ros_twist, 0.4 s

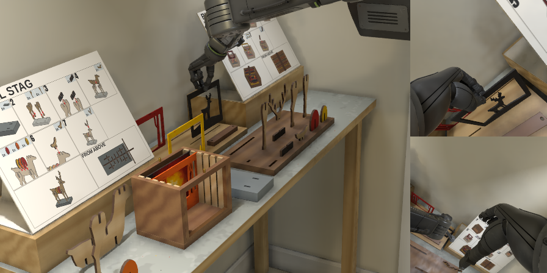R 474 -27 519, 0 0 -100, 100 0 0, 81, tips 13 -10 103, 18 89 104, 3 89 105, -11 90 102, -24 88 86. L 609 32 165, 0 0 -100, -100 -6 0, 0, tips 12 -34 104, 19 -43 105, 5 -44 104, -8 -35 48, -18 -35 43. Base. Camera -469 1533 763, 54 -75 -38, -82 -57 -5

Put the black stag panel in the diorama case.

right_twist: {linear: {x: 0.000, y: 0.000, z: 0.000}, angular: {x: 0.00, y: 0.00, z: 0.00}}
right_gripper: {position: 0.081}
right_thumb: {thumb_x: 0.000, thumb_y: 0.000, thumb_z: 0.000}
right_index: {index_x: 0.000, index_y: 0.000, index_z: 0.000}
right_middle: {middle_x: 0.000, middle_y: 0.000, middle_z: 0.000}
right_ring: {ring_x: 0.000, ring_y: 0.000, ring_z: 0.000}
right_little: {little_x: 0.000, little_y: 0.000, little_z: 0.000}
left_twist: {linear: {x: 0.000, y: 0.003, z: 0.140}, angular: {x: 0.00, y: 0.00, z: 0.00}}
left_gripper: {position: 0.000}
left_thumb: {thumb_x: 0.000, thumb_y: 0.000, thumb_z: 0.000}
left_index: {index_x: 0.000, index_y: 0.000, index_z: 0.000}
left_middle: {middle_x: 0.000, middle_y: 0.000, middle_z: 0.000}
left_ring: {ring_x: 0.000, ring_y: 0.000, ring_z: 0.000}
left_little: {little_x: 0.000, little_y: 0.000, little_z: 0.000}
cmd_vel: {linear: {x: 0.000, y: 0.000}, angular: {z: 0.000}}
